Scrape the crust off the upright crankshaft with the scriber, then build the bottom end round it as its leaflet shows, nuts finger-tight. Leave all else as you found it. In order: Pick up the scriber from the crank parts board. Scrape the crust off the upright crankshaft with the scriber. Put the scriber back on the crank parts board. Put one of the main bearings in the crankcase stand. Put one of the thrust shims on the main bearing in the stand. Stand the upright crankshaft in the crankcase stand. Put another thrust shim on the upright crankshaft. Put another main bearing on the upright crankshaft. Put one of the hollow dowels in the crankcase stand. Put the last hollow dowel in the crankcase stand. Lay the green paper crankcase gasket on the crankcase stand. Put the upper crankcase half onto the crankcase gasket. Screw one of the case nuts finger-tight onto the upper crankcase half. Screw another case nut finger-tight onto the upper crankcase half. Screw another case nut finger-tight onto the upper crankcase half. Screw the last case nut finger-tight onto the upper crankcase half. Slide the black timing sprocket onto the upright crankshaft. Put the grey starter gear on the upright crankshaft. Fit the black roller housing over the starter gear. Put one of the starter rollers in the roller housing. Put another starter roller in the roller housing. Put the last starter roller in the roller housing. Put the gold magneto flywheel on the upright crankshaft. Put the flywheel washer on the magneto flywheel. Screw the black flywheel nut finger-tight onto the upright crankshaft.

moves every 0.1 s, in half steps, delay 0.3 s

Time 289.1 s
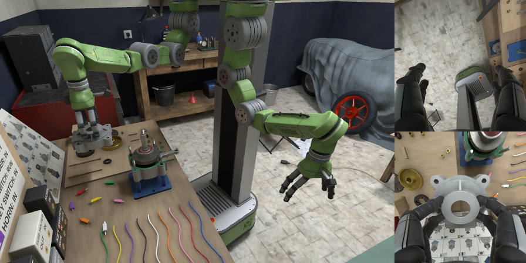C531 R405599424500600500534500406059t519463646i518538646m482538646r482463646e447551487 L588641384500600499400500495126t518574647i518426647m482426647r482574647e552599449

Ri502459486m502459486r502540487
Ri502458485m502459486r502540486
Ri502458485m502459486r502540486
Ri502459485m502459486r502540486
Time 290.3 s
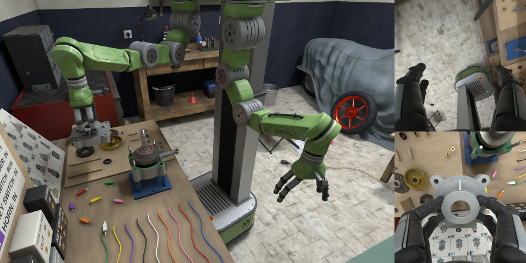C531 R403599427500600500532500405059t519463646i518538646m482538646r482463646e446551490 L585642384500600500400500497126t518574647i518426647m482426647r482574647e550599450

R520474493498462500500i503459485m503459486r503540486
R521474496500462500500i503459485m503459486r503540486
R523478498500462500500i503459485m503459486r503540486
R523478498500462500500i503459485m503459485r503540486
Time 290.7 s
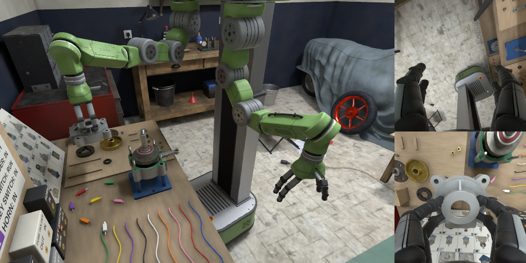C531 R403595426500600500551500414059t519463646i518538646m482538646r482463646e446547489 L585642384500600500400500497126t518574647i518426647m482426647r482574647e550599450

R522480500500464500500i503459485m503459485r503540486e509496496
R520480500500464500500i503459485m503459486r503540486e509494496
R520482500500462500500i503459485m503459486r503540486e509494498
R523480498500462500500i503459485m503459485r503540486e511494498
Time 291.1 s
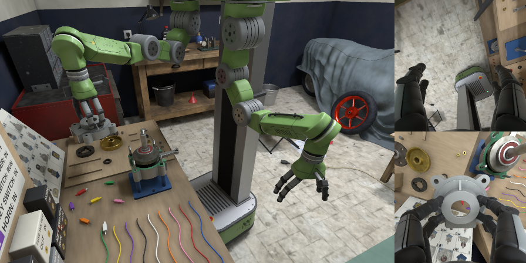C531 R407592424500600500573500431059t519463646i518538646m482538646r482463646e448544489 L585642384500600500400500497126t518574647i518426647m482426647r482574647e550599450

R522484500500464500500i503459485m503459485r503540486
R522482500500464500500i503459485m503459485r503540486
R522484502500462500500i503459485m503459485r503540486e509496498
R520484500500462500500i503459485m503459485r503540486
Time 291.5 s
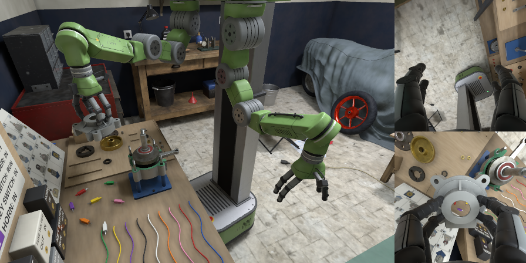C531 R412588423500600500589500454059t519463646i518538646m482538646r482463646e450543488 L585642384500600500400500497126t518574647i518426647m482426647r482574647e550599450

R520486500500462500500i503459485m503459486r503540486
R520482500498464500500i503459485m503459485r503540486
R522484502500464500500i503459485m503459485r503540486e509498498 Le500498498
R522484500500462500500i503459485m503459485r503540486
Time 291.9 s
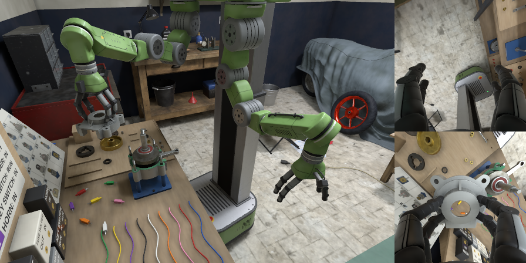C531 R416586423500600500598500479059t519463646i518538646m482538646r482463646e453543488 L585642384500600500400500497126t518574647i518426647m482426647r482574647e550599450

R522486500500462500500i503459485m503459485r503540486
R522488502500464500500i503459485m503459485r503540486e509496498 Le500498498
R522486502500464500500i503459485m503459485r503540486e509496498
R522486500500462500500i503459485m503459485r503540486e509494498
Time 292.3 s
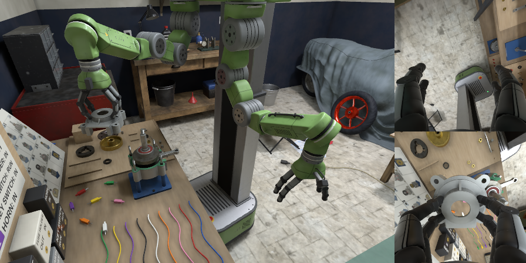C531 R420584422500600500600500507059t519463646i518538646m482538646r482463646e455542488 L585642384500600500400500497126t518574647i518426647m482426647r482574647e550599450

R522484500500462500500i503459485m503459485r503540486e509494496
R520486502500464500500i503459485m503459485r503540486
R520488502500464500500i503459485m503459485r504540486
R522488500500462498500i504459485m504459485r504540486e509496498
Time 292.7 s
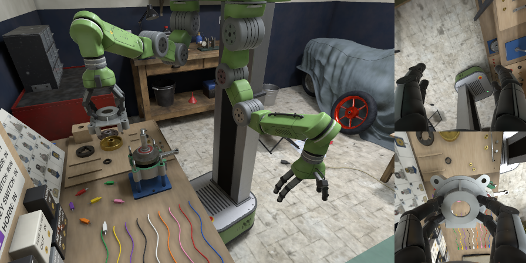C531 R425582421500600500594500533059t519463646i518538646m482537646r482463646e457541488 L585642384500600500400500497126t518574647i518426647m482426647r482574647e550599450

R524488500500462500500i504459485m504459485r504540486
R522488500500464500500i504459485m504459485r504540486
R522488502500464500500i504459485m504459485r504540486e511498498 Le500498498
R522488502500462500500i504459485m504459485r504540486
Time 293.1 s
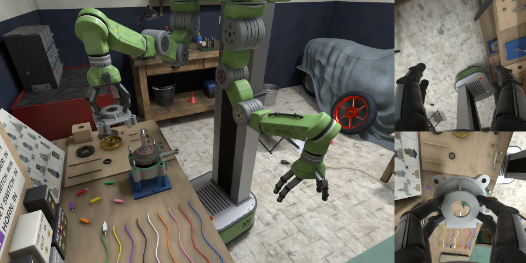C531 R429580421500600500582500558059t519463646i518538646m482537646r482463646e459540488 L585642384500600500400500497126t518574647i518426647m482426647r482574647e550599450

R524490502500462500500i504459485m504460485r504540486
R524488500500462500500t498528492i504459485m504460485r504540486
R524488500498464500500i504459485m504460485r504540486
R524490500498464500500i504459485m504460486r504540486
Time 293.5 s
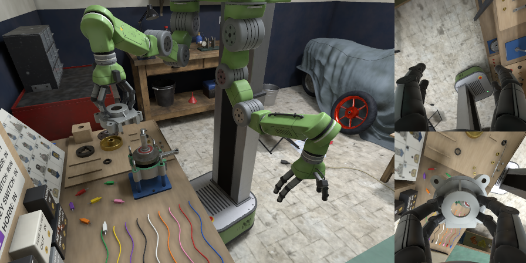C531 R433579420500600500563500577059t519463646i518538646m482537646r482463646e461540488 L585642384500600500400500497126t518574647i518426647m482426647r482574647e550599450

R524492502500462500500i504459485m504459486r504540486
R524490502500462500500i504459485m504459485r504540486
R524490500500462500500i504459485m504459485r504540486
R526492501500462500500i504459485m504459485r504540486
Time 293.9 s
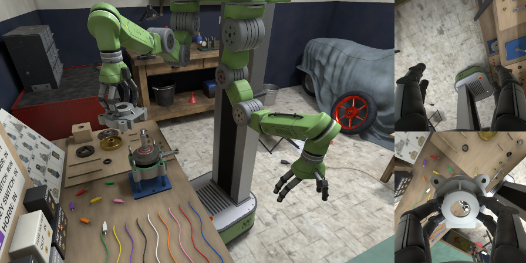C531 R438577419500600500540500592059t518463646i518538646m482538646r482463646e464538489 L585642384500600500400500497126t518574647i518426647m482426647r482574647e550599450

R526496501500464500500i504459485m504459485r504540486
R526498501500464500500i504459485m504460485r504540486
R526500501500464500500i504459485m504460485r504540486
R528502503500462498500i504459485m504459485r504540486
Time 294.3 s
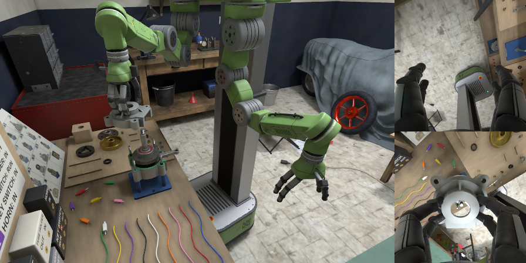C531 R443576419500600500513500599059t518463646i518538646m482538646r482463646e467536489 L585642384500600500400500497126t518574647i518426647m482426647r482574647e550599450

R524506502500462498500i504459485m504459485r504540486
R522512502498462500500i504459485m504459485r504540486
R516520503498468500500i504459485m504460485r504540486
R511526504500474500500i504459485m504460485r504540486
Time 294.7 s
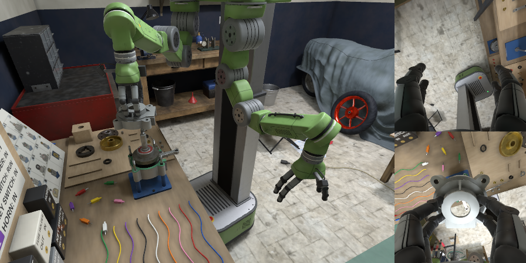C531 R449577418500600500486500599059t518463646i518538646m482538646r482463646e469537490 L585642384500600500400500497126t518574647i518426647m482426647r482574647e550599450

R504532503500482500500i504459485m504459485r504540486
R502536502i504459485m504459485r504539486
R499548504i504459486m504460486r504540487
R501556504i504459486m504460486r504540487
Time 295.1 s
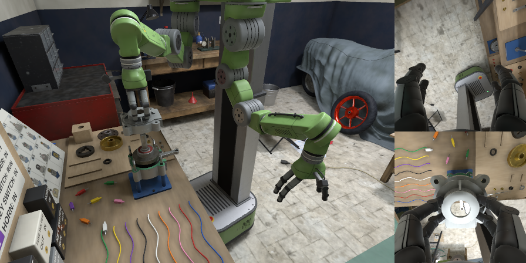C531 R452582418500600500463500593059t518463646i518538646m482538646r482463646e471540490 L585642384500600500400500497126t518574647i518426647m482426647r482574647e550599450

R501562504i504459485m504459485r504540486
R501560504i504459485m504459485r504540486
R501550504i504459485m504459485r504540486
R501538504i504459485m504460485r504540486
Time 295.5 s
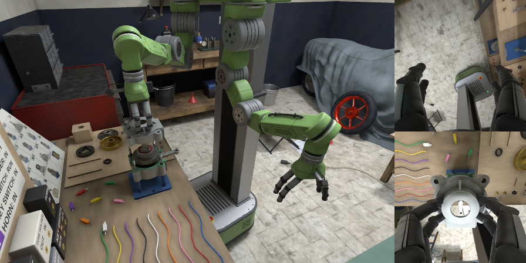C531 R452593418500600500460500592059t518463646i518538646m482538646r482463646e471547491 L585642384500600500400500497126t518574647i518426647m482426647r482574647e550599450

R502522502i504459485m504460485r504539486
Ri504459485m504460485r504539486
Ri504459485m504460485r504540486
Ri504459485m504460485r504540486
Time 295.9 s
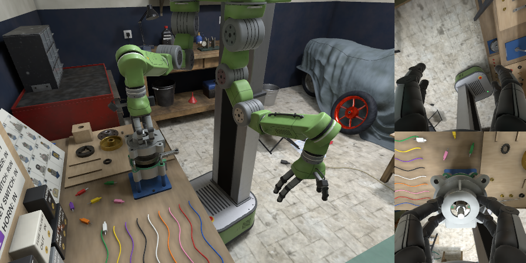C531 R452604418500600500460500592059t518463646i518538646m482538646r482463646e471555492 L585642384500600500400500497126t518574647i518426647m482426647r482574647e550599450

Ri504459485m504460485r504540486
Ri504459485m504460485r504539486
R499496504i504459485m504460485r504539486
R499496506i504459485m504460485r504540486
Ri504459485m504460485r504540486
Ri504459485m504460485r504540486
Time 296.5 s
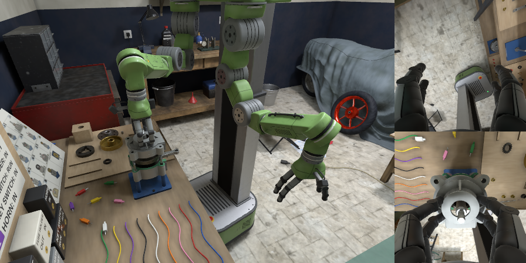C531 R452606418500600500460500592059t518463646i518538646m482538646r482463646e471556492 L585642384500600500400500497126t518574647i518426647m482426647r482574647e550599450

Ri504459485m504460485r504539486
Ri504459485m504460485r504539486
Ri504459485m504460485r504540486
R502496502i504459485m504460485r504540486
R502498502i504459485m504460485r504540486
R500498502i504459485m504460485r504539486
R499500504i504459485m504460486r504539486
R499502504i504459485m504460485r504540486
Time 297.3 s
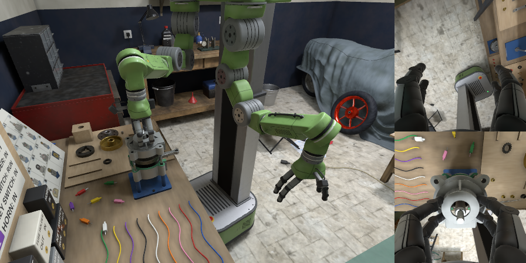C531 R452606418500600500460500592059t518463646i518538646m482538646r482463646e471556492 L585642384500600500400500497126t518574647i518426647m482426647r482574647e550599450

R501506504i504459485m504460485r504540486
R502506502i504459485m504460485r504539486
R502506502i504459485m504460486r504539487
R502504502500502502500i504459485m504460486r504540487
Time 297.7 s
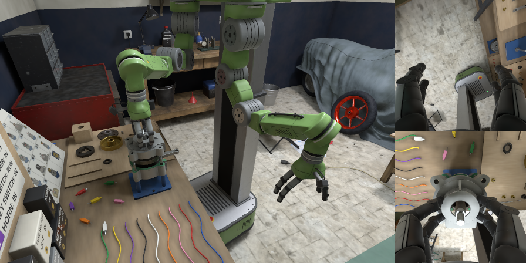C531 R452607418500600500460500592059t518463646i518538646m482538646r482463646e471557492 L585642384500600500400500497126t518574647i518426647m482426647r482574647e550599450

R501506504i504459485m504460485r504540486
R501506504500500500500i504459485m504459485r504540486
R499504504i504459485m504460486r504540487
R499500504i504459485m504460486r504540487
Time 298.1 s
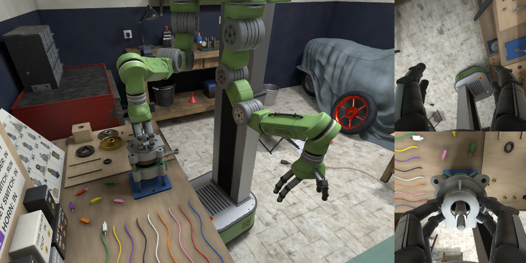C531 R452609418500600500460500592059t518463646i518538646m482538646r482463646e471558492 L585642384500600500400500497126t518574647i518426647m482426647r482574647e550599450

Ri504459485m504460486r504540487
Ri504459485m504459486r504540487
Ri504459485m504459486r504540487
R502496502i504459485m504460486r504540487
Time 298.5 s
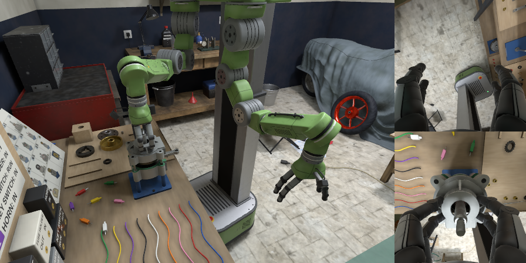C531 R452611418500600500460500592059t518463646i518538646m482538646r482463646e471559492 L585642384500600500400500497126t518574647i518426647m482426647r482574647e550599450

R502500502i504459485m504460485r504540486
R502504502i504459485m504459486r504540487
R501506504i504459485m504460486r504540487
R501506504i504459485m504460486r504540487
R499506504i504459485m504459486r504540487
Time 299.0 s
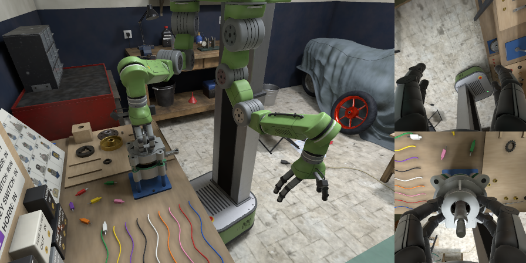C531 R452612418500600500460500592059t518463646i518538646m482538646r482463646e472560492 L585642384500600500400500497126t518574647i518426647m482426647r482574647e550599450

R500506502i504459485m504459486r504540487
R502508502i504459485m504460486r504540487
R501508504i504459485m504459486r504540487
R501506504i504459485m504459486r504540487
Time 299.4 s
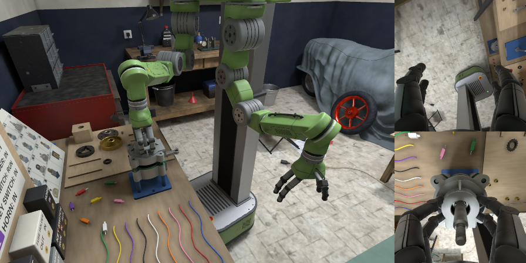C531 R452614418500600500460500592059t518463646i518538646m482537646r482463646e472561492 L585642384500600500400500497126t518574647i518426647m482426647r482574647e550599450

R499506504i504459485m504460486r504540487
R502506502i504459485m504460486r504540487
R502506502i504459485m504460486r504540487
Ri504459485m504459486r504540487
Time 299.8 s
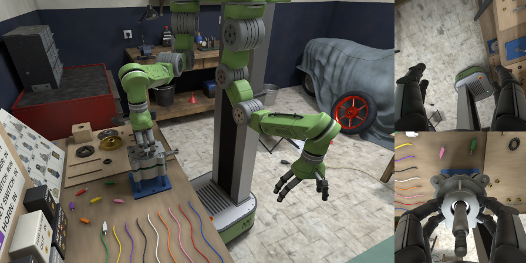C531 R452616418500600500460500592059t518463646i518538646m482537646r482463646e472562492 L585642384500600500400500497126t518574647i518426647m482426647r482574647e550599450

Ri504459485m504459486r504540487
Ri504459485m504459486r504539487
Ri504459485m504460486r504540487
Ri504459485m504460486r504540487
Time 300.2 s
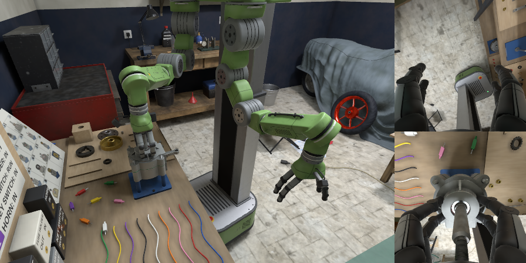C531 R452618418500600500460500592059t518463646i518538646m482537646r482463646e472563492 L585642384500600500400500497126t518574647i518426647m482426647r482574647e550599450

Ri504459485m504460486r504540487
Ri504459485m504459486r504540487
R501498504t499516497i502476495m502476495r502523495
Rt500501500i500498500m500498500r500502500
Rt500497500i500503500m500503500r500496500
